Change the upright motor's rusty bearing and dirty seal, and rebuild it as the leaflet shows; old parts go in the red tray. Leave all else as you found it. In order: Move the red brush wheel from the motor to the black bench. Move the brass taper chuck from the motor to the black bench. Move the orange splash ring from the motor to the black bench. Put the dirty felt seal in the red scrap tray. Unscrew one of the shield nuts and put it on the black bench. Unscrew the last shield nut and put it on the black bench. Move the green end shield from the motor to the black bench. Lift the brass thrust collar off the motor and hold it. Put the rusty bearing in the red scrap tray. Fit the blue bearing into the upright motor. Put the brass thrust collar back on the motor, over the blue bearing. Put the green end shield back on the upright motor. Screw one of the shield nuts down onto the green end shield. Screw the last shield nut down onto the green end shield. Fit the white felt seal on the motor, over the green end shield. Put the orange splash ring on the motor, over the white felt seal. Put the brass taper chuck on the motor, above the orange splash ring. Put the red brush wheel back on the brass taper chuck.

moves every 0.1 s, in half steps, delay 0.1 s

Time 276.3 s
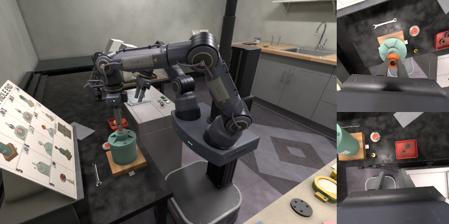C529 R456601469467593482453500588048e485548556 L448591397500600500486500599023e525521383

L504540499
L502534499
L502526499
L502520499
hold
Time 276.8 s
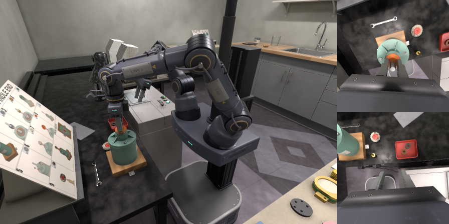C529 R456601469467593482453500588048e485548557 L448601397500600500486500599023e523522382

L504502499
hold
hold
L502500499500500500516
hold
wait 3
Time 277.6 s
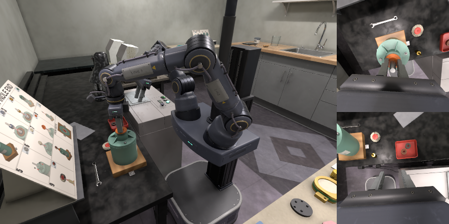C529 R456601469467593482453500588048e485548556 L448602397500600500486500599034e523522382

hold
hold
hold
L502476499
L504454499
L511432501
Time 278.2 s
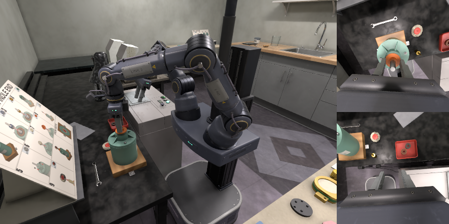C529 R456601469467593482453500588048e485548556 L448599397500600500486500599039e523522382

L518426504
L526436514
L532466527500498500500
L527502547500494500500
L516538562500492500500
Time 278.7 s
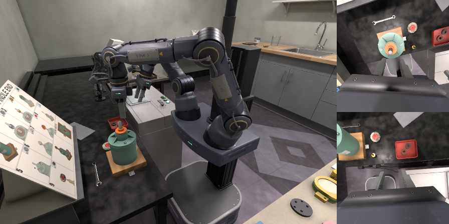C529 R456601469467593482453500588048e485548557 L454585402500600500485500599039e529518383

L506564571502494499500
L495576569502496499500
L489582567
L486584564500502500500
L485584560500506500500
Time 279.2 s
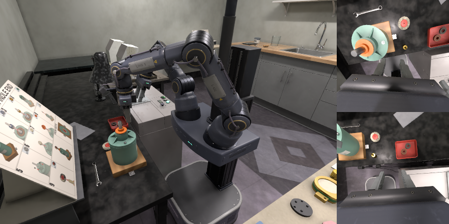C529 R456601469467593482453500588048e485548556 L452606421500600500482500598039e520522392

L482584556501508502500
L482578548501506502500
L485566537501504502500
L492550525
L497534513
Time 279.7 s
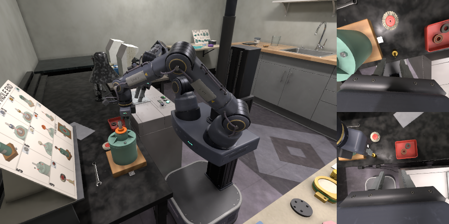C529 R456601469467593482453500588048e485548556 L447625433500600500486500599039e509530400

L501516504
hold
hold
hold
L502518499
L501538498
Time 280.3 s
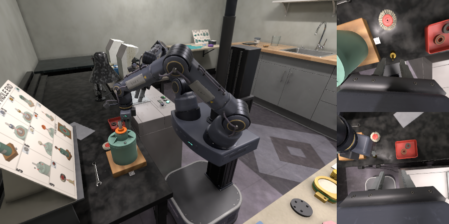C529 R456601469467593482453500588048e485548556 L447627434500600500486500599039e508531401

L501552498
L502552499
L502550499
L502544499
L502532499
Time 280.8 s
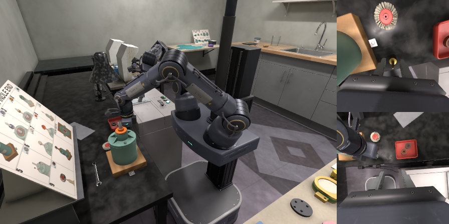C529 R456601469467593482453500588048e485548556 L447640434500600500486500599039e503537402

L502522499
L502512499
hold
hold
L504496499500500500461
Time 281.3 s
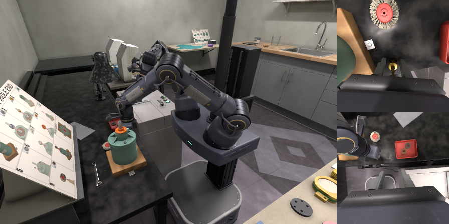C529 R456601469467593482453500588048e485548556 L447646433500600500486500599039e501539403

hold
L502498499
hold
hold
hold
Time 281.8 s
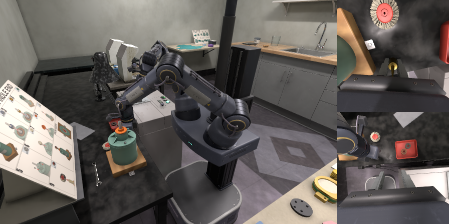C529 R456601469467593482453500588048e485548556 L447645433500600500486500599022e501539403

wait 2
L502480499e504494491
L502458499
L504434499
L508416498
L509402494
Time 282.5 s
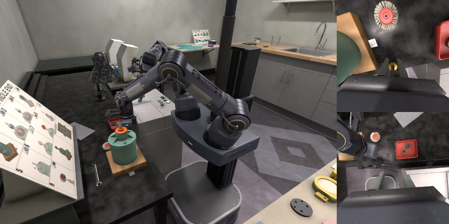C529 R456601469467593482453500588048e485548556 L447638433500600500486500599022e504536401

L509396487
L510396481
L510398475
L507402465
L507406455
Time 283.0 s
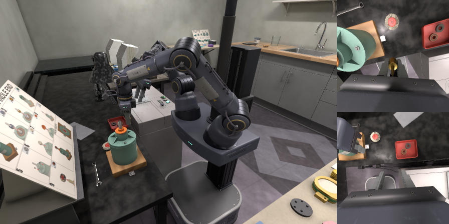C529 R456601469467593482453500588048e485548556 L449611430500600500486500599022e515525397

L506414445
L505422433
L500440421
L498450412
L496466414
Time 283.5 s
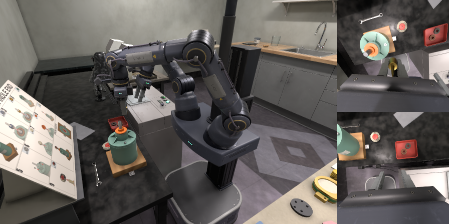C529 R456601469467593482453500588048e485548556 L450590414500600500486500599022e523520389

L495480427
L497494447
L500504467
L502506485
hold
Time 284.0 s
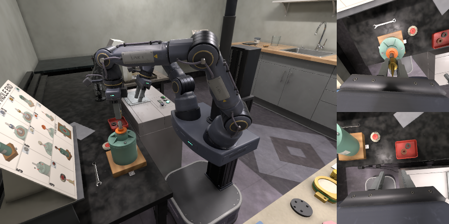C529 R456601469467593482453500588048e485548557 L448586398500600500486500599022e525520383

hold
L502498499
L502500499
L502508499
L502516501
L502518499
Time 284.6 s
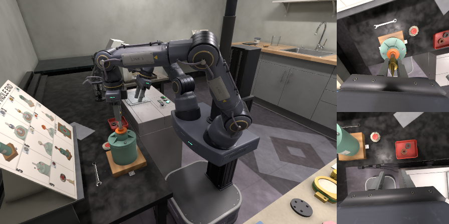C529 R456601469467593482453500588048e485548557 L448588397500600500486500599022e525520383

L502516499
L504518499
L504520499
L502520499
L502518499
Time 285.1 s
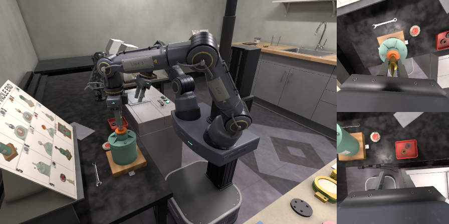C529 R456601469467593482453500588048e485548557 L448594397500600500486500599022e524521383

L502516499
L502514499
hold
L502506499
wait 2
L502500499
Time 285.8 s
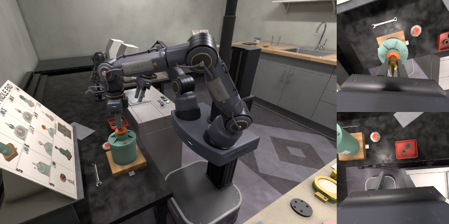C529 R456601469467593482453500588048e485548556 L448596397500600500486500599022e524521383

L502496499
L502494499
hold
hold
L502494499500502500515
L502494499500502500514
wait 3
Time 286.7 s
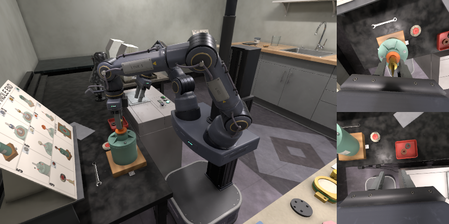C529 R456601469467593482453500588048e485548557 L448596397500600500487500599036e524521383

hold
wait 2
L504476499
L504452499
L502432499
L500430500500498500538
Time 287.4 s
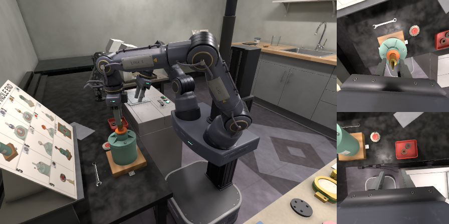C529 R456601469467593482453500588048e485548557 L448589397500600500487500599036e525520383

L492444500
L480472501500500500500
L462512504
L447546510
L441574518
